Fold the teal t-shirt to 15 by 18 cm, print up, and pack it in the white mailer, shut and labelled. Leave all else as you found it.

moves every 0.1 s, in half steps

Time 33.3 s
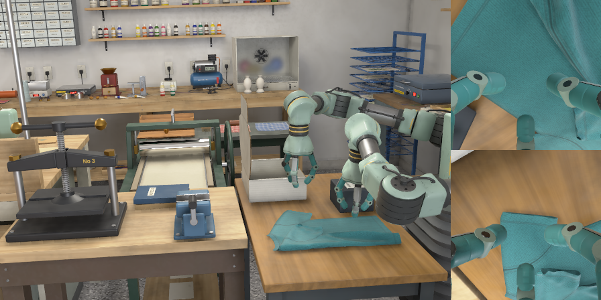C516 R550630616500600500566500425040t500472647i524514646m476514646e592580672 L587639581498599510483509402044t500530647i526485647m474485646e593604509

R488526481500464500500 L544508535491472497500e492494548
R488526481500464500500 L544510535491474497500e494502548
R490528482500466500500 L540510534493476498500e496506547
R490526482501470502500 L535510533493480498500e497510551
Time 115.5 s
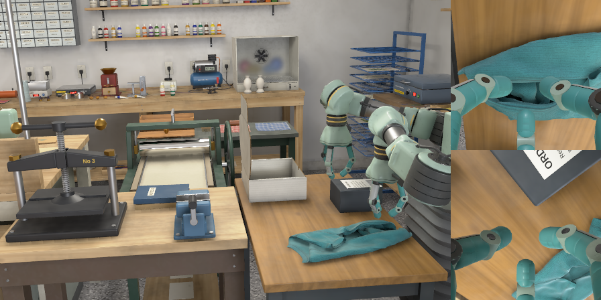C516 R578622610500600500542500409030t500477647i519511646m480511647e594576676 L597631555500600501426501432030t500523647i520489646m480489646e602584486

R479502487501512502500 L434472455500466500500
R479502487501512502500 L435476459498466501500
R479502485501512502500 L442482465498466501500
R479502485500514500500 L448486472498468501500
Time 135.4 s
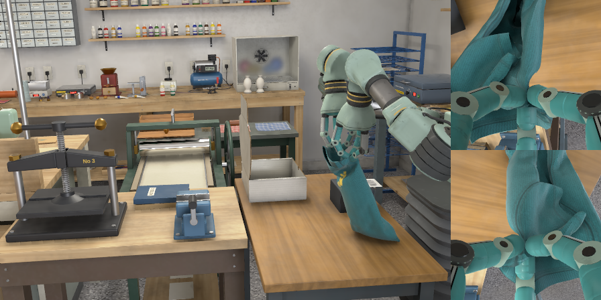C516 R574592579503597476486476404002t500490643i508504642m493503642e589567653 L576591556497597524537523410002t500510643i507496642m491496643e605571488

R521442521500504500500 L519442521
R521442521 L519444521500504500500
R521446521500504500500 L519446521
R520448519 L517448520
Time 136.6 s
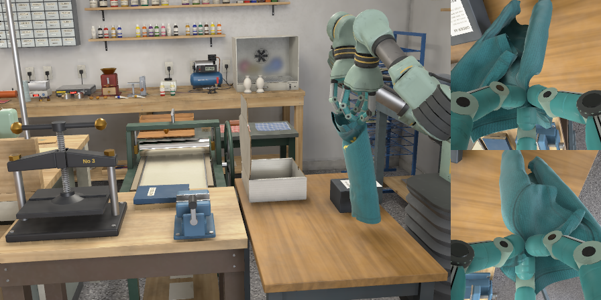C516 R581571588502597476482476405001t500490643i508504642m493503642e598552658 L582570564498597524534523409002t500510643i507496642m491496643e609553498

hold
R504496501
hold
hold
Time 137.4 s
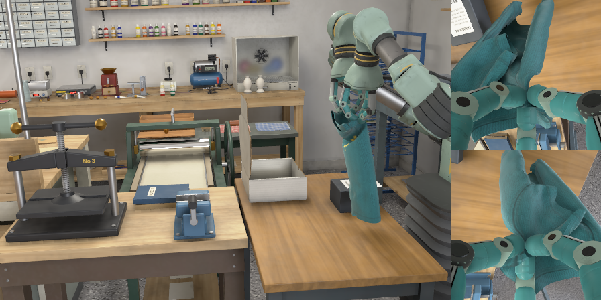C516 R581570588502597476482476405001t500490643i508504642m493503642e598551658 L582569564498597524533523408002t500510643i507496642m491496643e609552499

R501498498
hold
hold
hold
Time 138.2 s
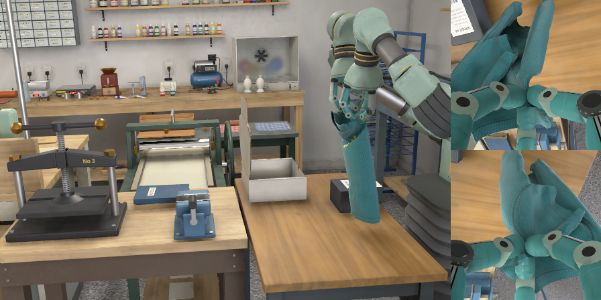C516 R581571587502597476482476405001t500490643i508504642m493503642e598551658 L582570564498597524533523408002t500510643i507496642m491496643e609552499

hold
hold
R502498499 L500498500501500502500
R498500501 L498500499
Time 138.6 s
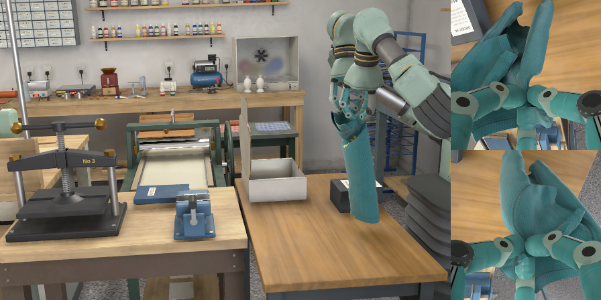C516 R581571587502597476482476405001t500490643i508504642m493503642e598551658 L582570564498597524533523408002t500510643i507496642m491496643e609552499

R494502500501500502500 L493504498
R489504499501500504500e494510495 L491506497501500504500
R485506500500500506500 L486510496499500504500
R483506499500500506500 L484510496500500506500
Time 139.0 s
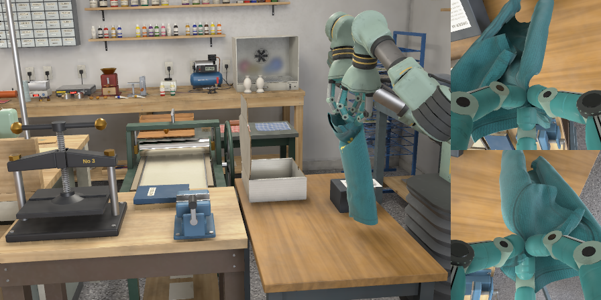C516 R578572587500597476482476405001t500490643i508504642m493503642e598552657 L580571564496597524533524408002t500510643i507496642m491496643e608553498

R481508499500500506500 L480512498500500506500
R479510500500500506500 L479512498500500506500
R477512501500500506500 L478516496500500506500
R475514501500500506500 L476518497500500506500
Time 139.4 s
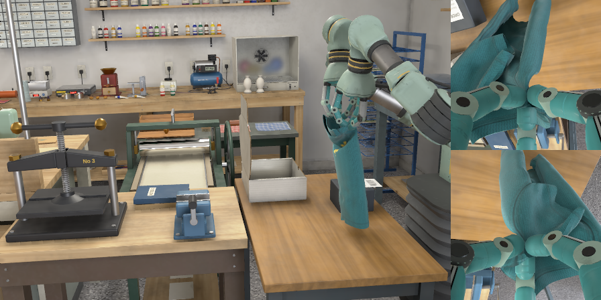C516 R574574587497597476483475405001t500490643i508504642m493503642e597553657 L576574563493597524532525408002t500510643i507496642m491496643e608555498

R473518500500500508500 L474522497500500508500e485526500
R470522499498500509500 L472524498500500508500
R470528499498500509500 L470528497499500511500
R466532498498500509500 L466530498499500511500
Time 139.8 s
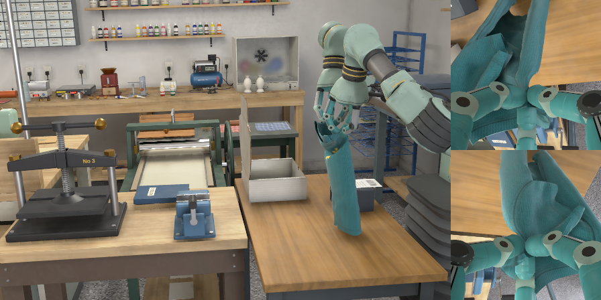C516 R568578587492597475484474405001t500490643i508504642m493503642e595556658 L570578562487596523530526408002t500510643i507496642m491496643e606559497

R464534498499500511500 L463534496499500511500
R461536497499500511500 L461536497498500509500
R461538497499502511500 L461538497499500511500
R461540497499502511500 L461538497499500511500
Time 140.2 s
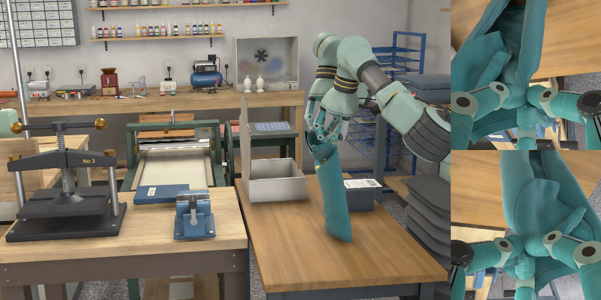C516 R561585586486596475486473405001t500490643i508504642m493503642e593561658 L563585562482596523529527408002t500510643i507496642m491496643e604564496

R460540500499500511500 L461538497501500510500
R460538500499500511500 L461538497501500510500
R460538500499500511500 L460538498499500511500
R461538497499500511500 L460536498499498511500
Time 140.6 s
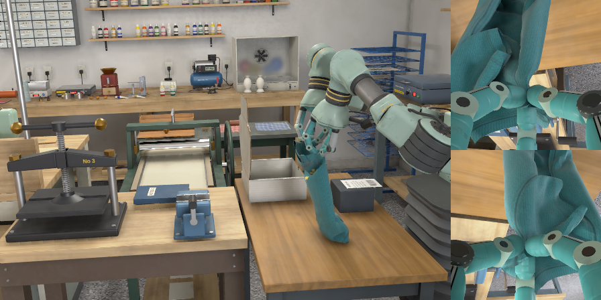C516 R553592586480595474487471405001t500490643i508504642m493503642e591566659 L555592561477595523527529408002t500510643i507496642m491496643e602570496

R461538497499500511500 L460536498499500511500
R460538498499500511500 L460538498499500511500
R456540499499500511500 L457542496499500511500
R453542497500500513500 L455544497500500513500
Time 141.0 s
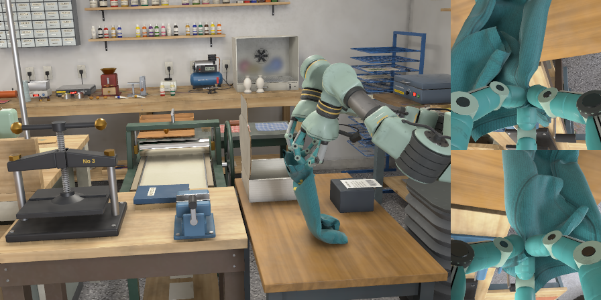C516 R546599585475593473489470405001t500490643i508504642m493503642e589572659 L547599560471593522526530408002t500510643i507496642m491496643e600575496

R451544498500500513500 L451546498500500513500
R451546496500500513500 L451546496500500513500
R451546496500500513500 L451546496500500513500
R453546496500500513500 L453544496500500513500
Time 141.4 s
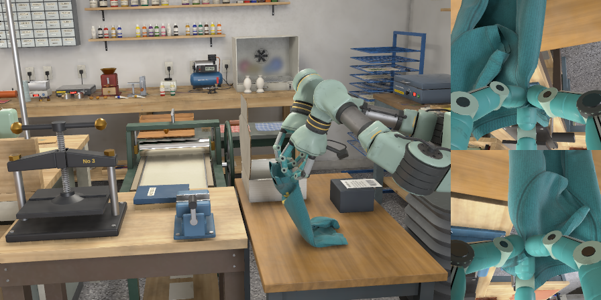C516 R536608584468591473491469405001t500490643i508504642m493503642e587578658 L538608560464591522523531408002t500510643i507496642m491496643e599582496

R455542497499500511500 L455542497500500513500
R460538498499500511500 L458538498499500511500
R464532498498500509500 L464532498498500509500
R470528499498500509500 L470526499500500508500
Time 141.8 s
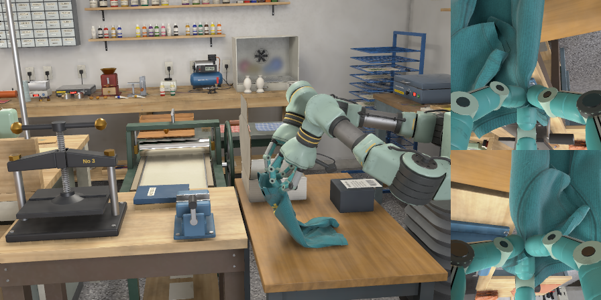C516 R529614584463589473493468405001t500490643i508504642m493503642e586584657 L531615559459589521521532408002t500510643i507496642m491496643e597587497

R479520498 L481518499500500506500
R487512500499502504500 L487512500
R494504500 L494506500
R500500500501500502500
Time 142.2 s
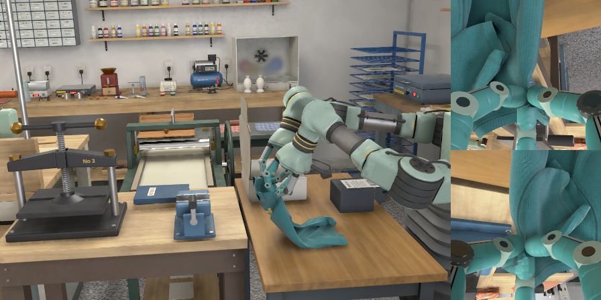C516 R526617584461588472493468406001t500490643i508504642m493503642e586587656 L528617559457588521521532408002t500510643i507496642m491496643e597590497

hold
hold
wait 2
R502500501 L504500501
R504504501 L506504500
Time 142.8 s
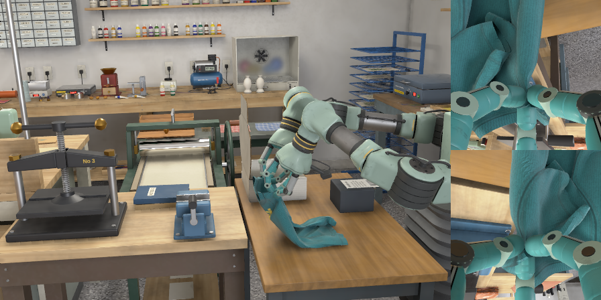C516 R526617583461588473494468406001t500490643i508504642m493503642e585587656 L528617559457588521521532408002t500510643i507496642m491496643e597590497

R506510500499500498500 L508510500499498498500
R508516500501500496500 L508514500
R511518501 L510518499501498496500
R511520501501500496500 L513520500501500496500
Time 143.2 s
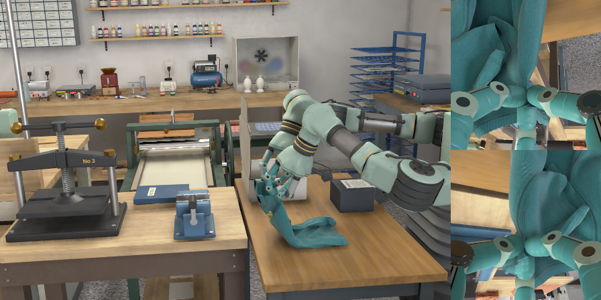C516 R527620584463589473493468405001t500490643i508504642m493503642e585588656 L529620559458588521522532408002t500510643i507496642m491496643e597591497

R513518500501498496500 L515518500500500494500
R515516500500498494500 L516514499500500494500
R517512501 L516510499
R519508501500500494500 L521508500501498496500
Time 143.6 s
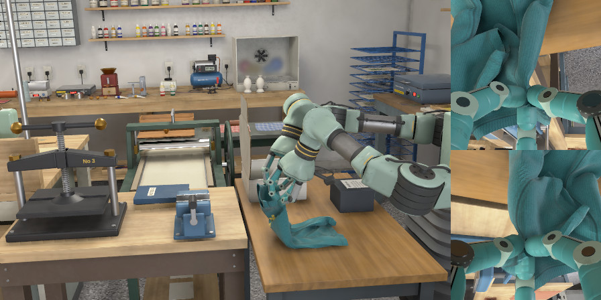C516 R529623584466590473493469405001t500490643i508504642m493503642e585590657 L531623559461590521523531408002t500510643i507496642m491496643e597593496

R523504501 L525504501501498496500
R527502500500500494500 L529502500500498494500
R532502501 L532502501
R536502502501500496500 L534502502501500496500
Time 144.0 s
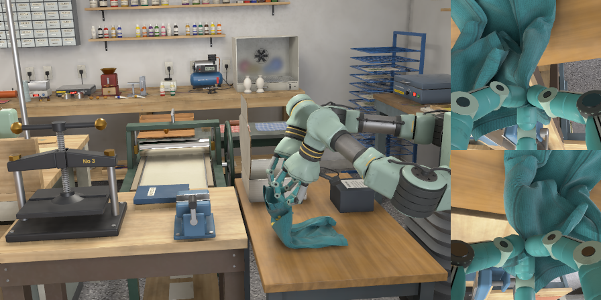C516 R533624584468591473492469405001t500490643i508504642m493503642e586590658 L535624559464591521525531408002t500510643i507496642m491496643e598594494

R539502503501498496500 L537504504501500496500
R539502503500498494500 L539504503500500494500
R536504502 L538504501
R536506502501500496500 L536504502501500496500
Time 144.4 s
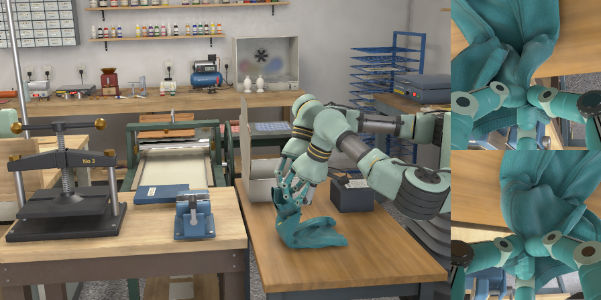C516 R539625584471592473492469405001t500490643i508504642m493503642e586591661 L541625560466592521526530408002t500510643i507496642m491496643e599594492

R534508502501500496500 L536508502501500496500
R536510502501500496500 L537510504501500496500
R536516502 L538516501501500496500
R539520503501500496500 L540518502501500496500
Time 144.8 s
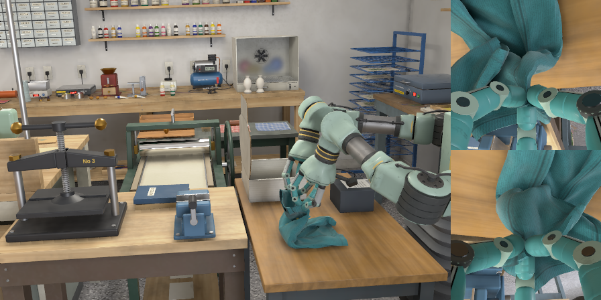C516 R545627585473593473491470405001t500490643i508504642m493503642e587592663 L547627560468592521527530409002t500510643i507496642m491496643e599596490

R540524502 L540522502
R540524502501498496500 L540524502501500496500
R540526502501498496500 L539526503
R536524502 L538526501499498496500
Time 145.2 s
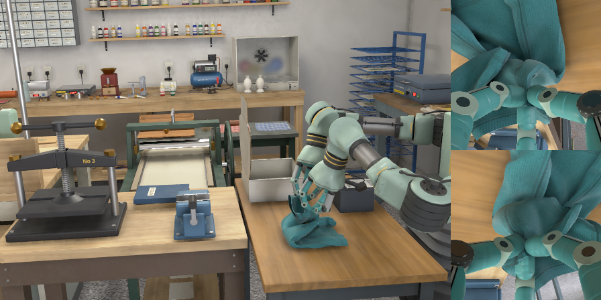C516 R551632585475593473491471405001t500490643i508504642m493503642e587595665 L554632561470593522528530409002t500510643i507496642m491496643e601599488

R534524502499500496500 L534524502
R528520502 L530520501499500496500
R521514502499500498500 L521514502
R515508502 L515510502
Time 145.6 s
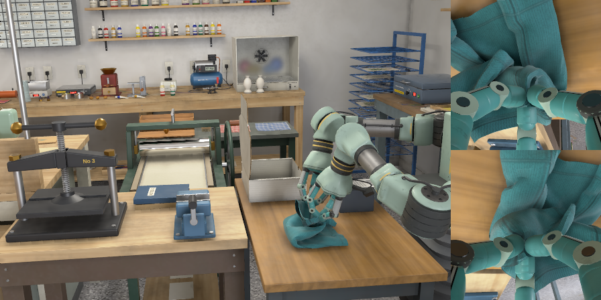C516 R556636586477594473491470405001t500490643i508504642m493503642e588598667 L559636561472594521529529409002t500510643i507496642m491496643e601602487

R509504502
hold
hold
hold
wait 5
